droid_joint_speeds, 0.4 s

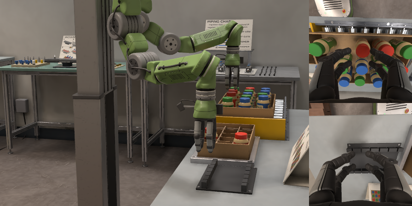R joints 41 -13 38 77 136 126 10, 363 -440 62, 0 -1 -100, 9 100 -1, 24, tips 19 -20 146, 18 20 146, -18 20 146, -18 -20 147. L joints 21 -22 66 63 130 135 13, 437 333 136, 0 -1 -100, 10 100 -1, 44, tips 19 30 146, 18 -30 146, -18 -30 147, -18 30 147. Torso joints 847. Base. Camera 454 -1881 474, -17 97 -19, 99 17 -1

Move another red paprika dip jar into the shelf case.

[0.00, 0.00, 0.00, 0.00, 0.00, 0.00, 0.00, 0.81, 0.000, 0.000, 0.000, 0.000, 0.000, 0.000, 0.000, 0.000, 0.000, 0.000, 0.000, 0.000, 0.04, 0.03, -0.06, -0.01, 0.04, -0.06, 0.00, 0.65, 0.000, 0.000, 0.000, 0.000, 0.000, 0.000, 0.000, 0.000, 0.000, 0.000, 0.000, 0.000, 0.000, 0.000, 0.000, 0.000]
